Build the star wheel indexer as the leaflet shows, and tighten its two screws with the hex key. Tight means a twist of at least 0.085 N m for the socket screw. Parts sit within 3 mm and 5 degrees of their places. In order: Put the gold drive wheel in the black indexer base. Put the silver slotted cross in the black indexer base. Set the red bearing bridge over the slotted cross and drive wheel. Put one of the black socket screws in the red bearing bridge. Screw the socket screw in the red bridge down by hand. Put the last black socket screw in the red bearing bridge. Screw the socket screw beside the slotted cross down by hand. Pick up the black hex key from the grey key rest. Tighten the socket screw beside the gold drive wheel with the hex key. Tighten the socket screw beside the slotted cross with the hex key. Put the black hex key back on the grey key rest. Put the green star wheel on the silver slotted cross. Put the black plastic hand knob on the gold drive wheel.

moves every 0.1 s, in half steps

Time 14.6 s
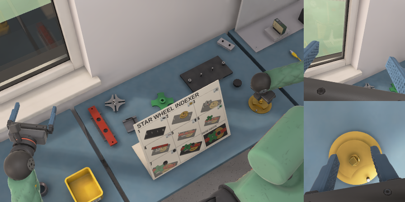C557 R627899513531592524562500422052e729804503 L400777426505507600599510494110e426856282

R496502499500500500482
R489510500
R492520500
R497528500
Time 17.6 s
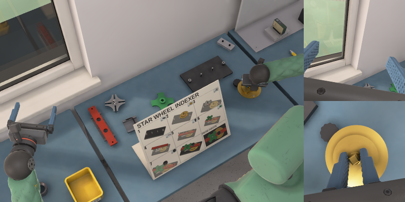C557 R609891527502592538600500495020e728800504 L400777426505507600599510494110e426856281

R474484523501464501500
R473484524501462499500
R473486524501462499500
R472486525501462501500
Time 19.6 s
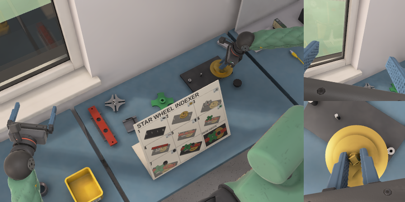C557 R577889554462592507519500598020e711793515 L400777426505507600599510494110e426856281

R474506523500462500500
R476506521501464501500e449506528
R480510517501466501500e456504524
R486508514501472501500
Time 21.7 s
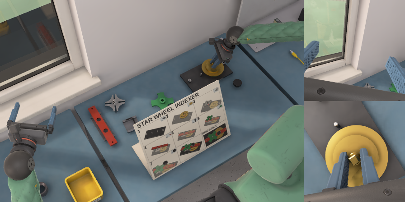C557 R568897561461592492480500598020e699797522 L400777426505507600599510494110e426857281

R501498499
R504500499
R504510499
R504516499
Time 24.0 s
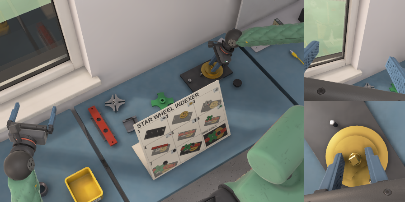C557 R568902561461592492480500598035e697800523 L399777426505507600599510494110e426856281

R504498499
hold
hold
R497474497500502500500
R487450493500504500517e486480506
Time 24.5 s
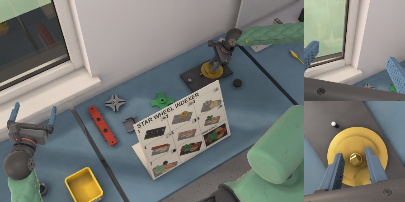C557 R568900561461592492481500598035e698799523 L400777426505507600599510494110e426856281

R459442481501510501500e467470513
R429450469501514501500e445470521
R410460463501516501500
R403470464501516501500
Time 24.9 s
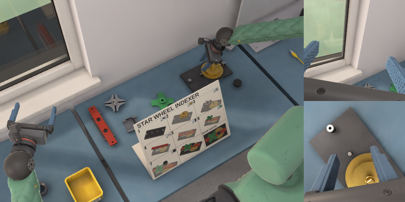C557 R554890556460592496490499599052e690792526 L400777426505507600599510494110e426856281

R398478460501518501500
R404482460501518501500e405478526
R403482459500516503500e395480525
R403486459501516504500e394482521
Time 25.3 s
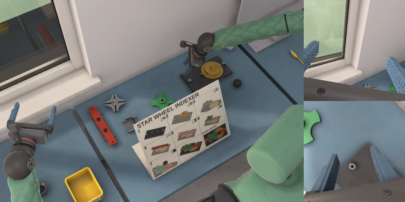C557 R530886546459591503504499600052e671787531 L399777426505507600599510494110e426856281

R401492457503518503500
R400492459503518503500
R398494460500516503500e387500511
R403496461500516503500e390498505
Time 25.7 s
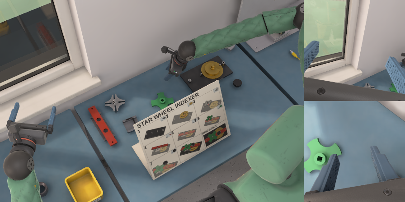C557 R507886538459591509517498599052e650784533 L399777426505507600599510494110e426856281

R403496459501516504500e385502501
R403500459503518506500e388512498
R403502459500518506500e387516494
R403506459500516506500e385522490
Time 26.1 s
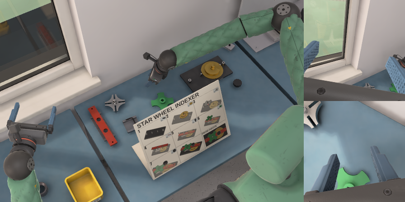C557 R488886530457589514528498596052e627784533 L399777426505507600599510494110e426856281

R401508460501516504500e387524485
R404510460501516504500e388530481
R404514460503516506500e386532475
R408520461503516506500e390534471
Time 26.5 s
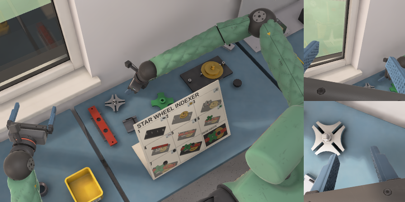C557 R466889521457588520540499592052e605789529 L399777426505507600599510494110e426856281

R412524463501516507500e393542468
R420530467500514506500e407548468
R442532476501512504500e424544471
R465528484501508504500
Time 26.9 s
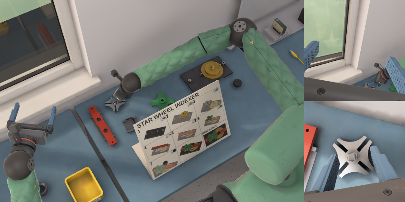C557 R448897514456586525550500587052e587796523 L399777426505507600599510494110e426856281

R487514493
hold
hold
hold
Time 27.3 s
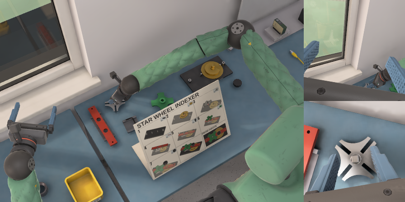C557 R447898513456586526550500586052e585798522 L400777426505507600599510494110e426856281

R501506499500500500482
R500516497
R501524499
R503524500
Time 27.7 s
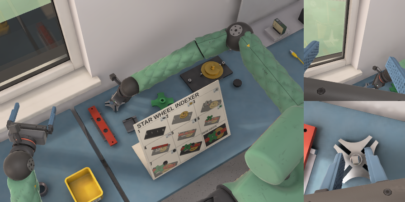C557 R446903513456586525550500586034e584800522 L399777426505507600599510494110e426856281

R504518499501500501500
R504512499
hold
hold
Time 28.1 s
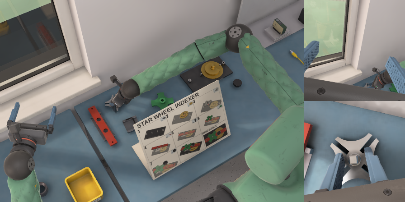C557 R447905513455586526550500586034e584803522 L400777426505507600599510494110e426856281

R501496499500500500466
hold
hold
hold
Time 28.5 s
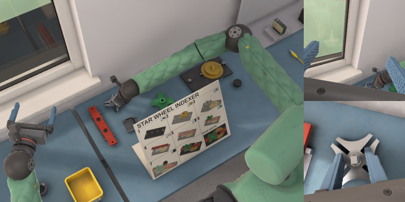C557 R446905513456586526550500586034e584803522 L399777426505507600599510494110e426856281

hold
hold
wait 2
R506482500500502500500
R513464501e499482499
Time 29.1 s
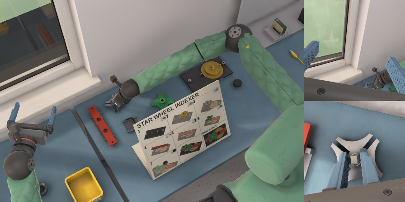C557 R447905513456586526551500586020e584802522 L399777426505507600599510494110e426856281

R534446511500504500500e520472509
R559440520500508500500e542468517
R583444527500508500500e562466523
R596454531500508500500e572474524
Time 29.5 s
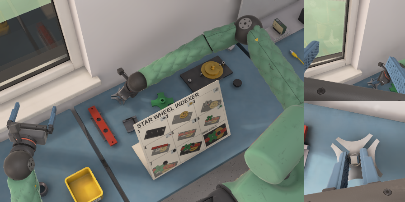C557 R458894517457586528555500584020e595793526 L400777426505507600599510494110e426856281

R600462536500510500500e576478523
R599468537500510500500e579480520
R600474536500510500500e579484517
R603476536500510500500e582486515
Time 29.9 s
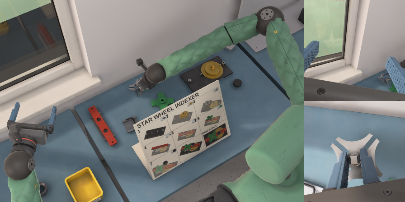C557 R479888525459586531561500580020e615787531 L400777426505507600599510494110e426856281

R603480536500510500500e582490512
R607484537500510500500e585492509
R604484537500510500500e585494506
R603488536500510500500e585500503
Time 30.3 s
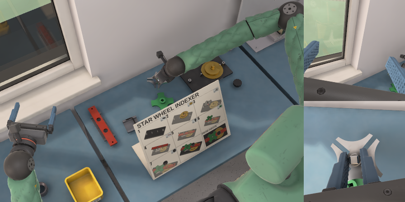C557 R501884534461586534566500575020e636784533 L400777426505507600599510494110e426856281

R603494536500510500500e585504500
R604496537500510500500e583500496
R603498539500510500500e583504493
R606502539500510500500e586508490
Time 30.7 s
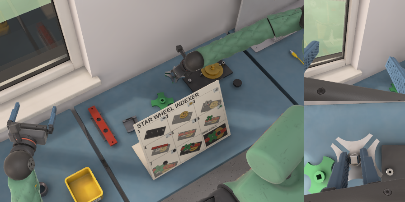C557 R520884541464586537571500570020e657784532 L400777426505507600599510494110e426856281

R604508537500510500500e583510488
R602510534500510500500e576514486
R596518534500510500500e568520486
R588524532500508500500e559520486
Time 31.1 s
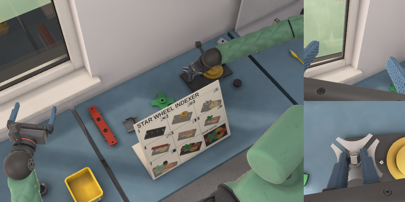C557 R544887550467586539577500564020e677786529 L400777426505507600599510494110e427856281

R566530521500506500500e538522490
R544526513500504500500
R520512506
R507502501500502500500
